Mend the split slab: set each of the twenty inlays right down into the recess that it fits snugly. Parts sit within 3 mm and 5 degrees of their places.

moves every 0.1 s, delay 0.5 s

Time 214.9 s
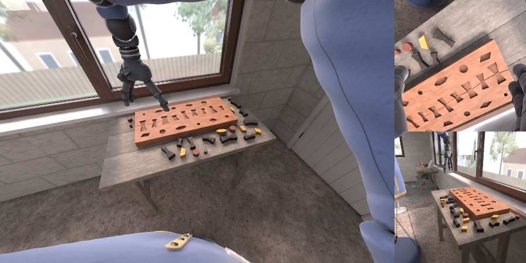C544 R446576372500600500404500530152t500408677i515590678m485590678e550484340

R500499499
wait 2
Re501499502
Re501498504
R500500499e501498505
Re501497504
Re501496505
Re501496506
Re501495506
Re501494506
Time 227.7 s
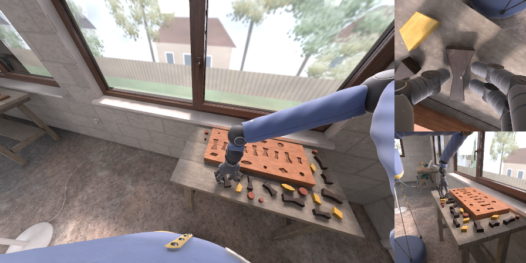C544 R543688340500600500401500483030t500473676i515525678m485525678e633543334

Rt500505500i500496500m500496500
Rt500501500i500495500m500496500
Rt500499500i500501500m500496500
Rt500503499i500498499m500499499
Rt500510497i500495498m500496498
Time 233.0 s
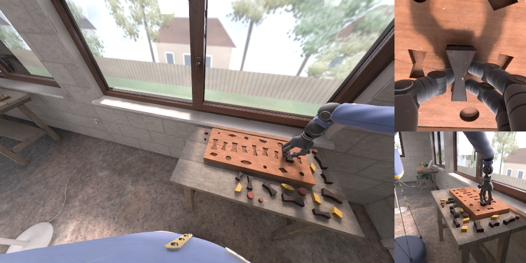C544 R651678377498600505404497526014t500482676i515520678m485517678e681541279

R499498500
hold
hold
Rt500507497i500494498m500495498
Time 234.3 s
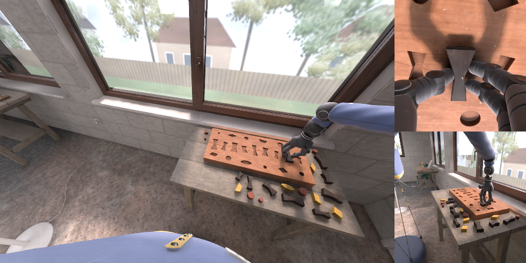C544 R651679376497600502404497527020t500479676i515523678m485520678e680542282

R541490494499496499500e504495491
R554495493499495499500e504496491
R557496494500495499500e504499491
R556497494500495498500e504504492
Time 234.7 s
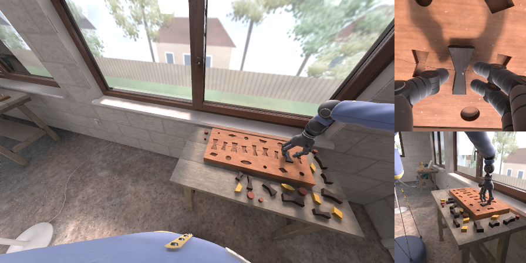C544 R653674376497600502403497526036t500470676i515529678m485528678e681540280

R557500493500494498500e505515492
R557505493500494498500
R550513493500495498500
R538516497500497498500
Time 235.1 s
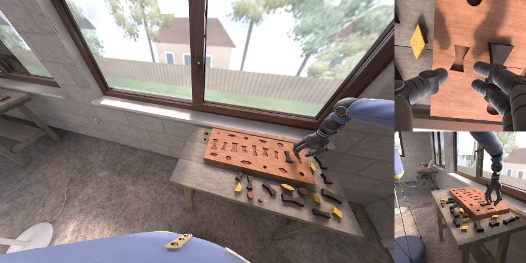C544 R671672374497600501402497520037t500470676i515529678m485529678e683538276

R522513498500498498500
R510507499
R503502499e500510502
hold
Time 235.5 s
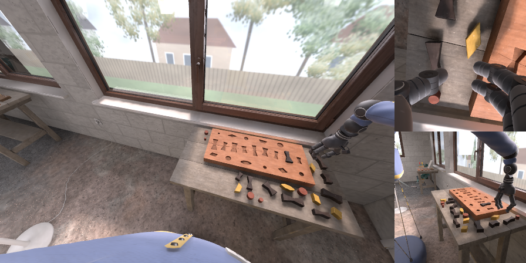C544 R697675371499600501401499512037t500470676i515529678m485529678e685542271

hold
hold
R499505500t500503500i500495500m500496500
R500511501t500504500i500494500m500495500
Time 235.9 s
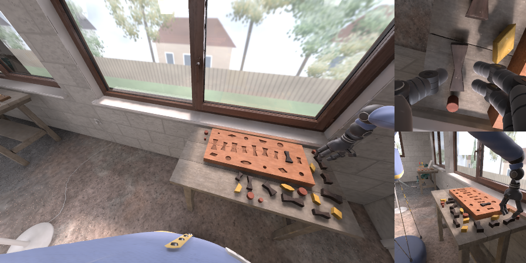C544 R706680370500600500400500509037t500470676i515529678m485529678e684545273

R500514502t500504500
R500515501500499500500t500504500i500494499m500495500
R500510500t500504500i500494500m500495500
R499505500t500504500i500495500m500495500
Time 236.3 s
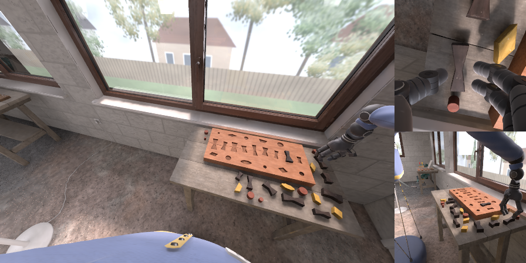C544 R706680371500600500400500509035t500470676i515528678m485529678e684546273

Rt500504500i500495500m500495500
R499499499t500504500i500495500m500495500
R499498499t500504500i500495500m500495500
Rt500504500i500495500m500495500
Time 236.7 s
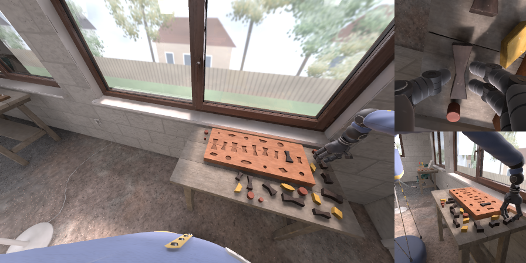C544 R707687371500600500400500508025t500475676i515522678m485523678e683550275

Rt500502499i500498499m500498499
Rt500507497i500494497m500495497
R498498499t500513495i500490496m500491496
R498494499t500514494i500490495m500490496
